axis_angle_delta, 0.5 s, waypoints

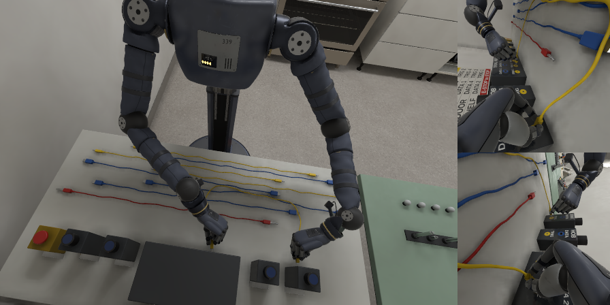R 601 75 43, 64 -1 -77, 2 100 0, 1, tips 11 33 126, 16 53 126, 6 45 63, -11 43 56, -22 42 51. L 605 371 43, 64 0 -77, 0 100 0, 0, tips 16 -36 124, 16 -58 126, 7 -45 63, -10 -43 56, -22 -42 51. Base. Camera 698 86 850, -49 -1 -87, -14 99 7

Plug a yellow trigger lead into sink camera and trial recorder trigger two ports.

right position: 0.9 0.4 0.1; rotation: -0.04 0.01 1.00 1.1; gripper: 0.0; thumb: 0.3 2.0 -0.6; index: 0.2 -1.5 -0.5; middle: 0.0 0.0 0.0; ring: 0.0 0.0 0.0; little: 0.1 -0.1 0.0
left position: 0.9 0.0 0.0; rotation: -0.42 -0.62 -0.66 0.1; gripper: 0.0; thumb: 0.1 -0.9 -0.3; index: 0.1 0.9 -0.3; middle: 0.0 0.0 0.0; ring: 0.0 0.0 0.0; little: 0.1 0.0 0.0
base: 0.0 0.0 0.0
